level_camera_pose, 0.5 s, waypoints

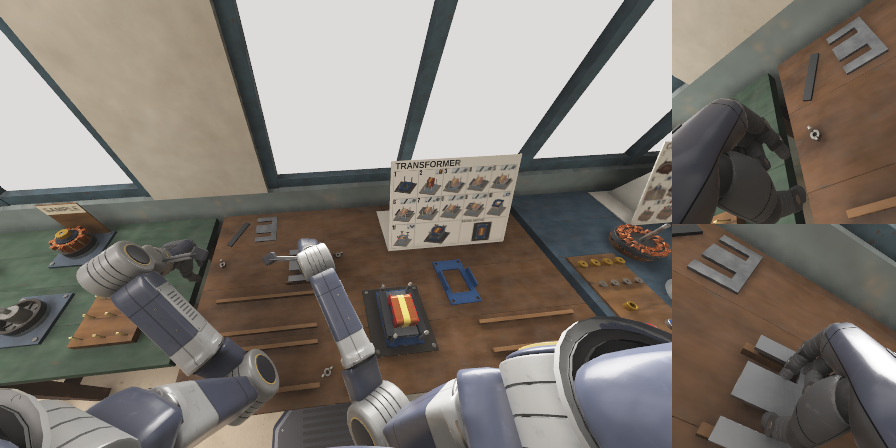R -106 622 369, -19 98 1, -8 -3 100, 20, tips 15 22 124, 15 70 125, 7 45 63, -10 43 56, -22 42 51. L -360 524 290, 0 100 -1, 26 0 -97, 17, tips 15 -24 124, 15 -69 125, 7 -43 74, -10 -40 66, -21 -39 59. Base. Camera 1456, 0 76 65, 100 0 0
R474655342481598501492497600020t500500500i500500500m500500500r500500500l500500500 L410631323500600499526500403017t500500500i500500500m500500500r500500500l500500500 B500500500

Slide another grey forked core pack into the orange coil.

R497642336478598501491497600005t501517496i502484496l501499501 Lr500499499
